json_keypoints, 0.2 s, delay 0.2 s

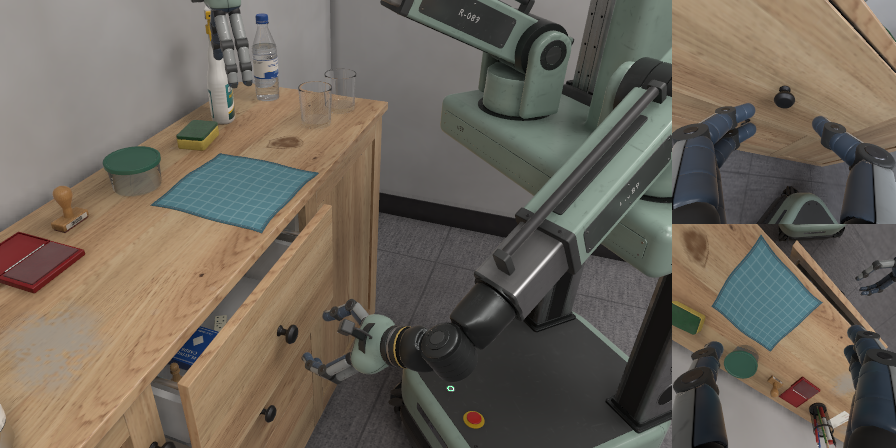R 623 -212 490, 0 0 -100, 0 100 0, 126, tips 0 -75 146, 12 74 147, -12 74 147. L 581 83 116, 44 -79 -43, -61 -61 50, 59, tips 0 39 145, 12 -38 146, -12 -38 146. Camera 823 729 788, -32 -77 -55, -92 39 -1
{"right": {"points": [622.8, -211.6, 610.1, 622.8, -284.7, 490.1, 622.7, -138.6, 490.1], "thumb": [0.0, -74.9, 145.6], "index": [11.5, 73.6, 146.7], "middle": [-11.5, 73.6, 146.8]}, "left": {"points": [528.7, 177.1, 168.0, 557.3, 58.1, 136.1, 605.7, 106.9, 96.3], "thumb": [0.0, 38.8, 145.3], "index": [11.5, -37.7, 146.3], "middle": [-11.5, -37.7, 146.3]}}

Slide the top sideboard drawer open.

{"right": {"points": [622.9, -211.6, 610.0, 622.9, -284.7, 490.0, 622.8, -138.6, 490.0]}, "left": {"points": [548.9, 137.8, 148.1, 577.3, 18.8, 116.3, 625.8, 67.7, 76.4], "thumb": [0.0, 38.8, 145.4], "index": [11.5, -37.8, 146.3], "middle": [-11.5, -37.8, 146.3]}}
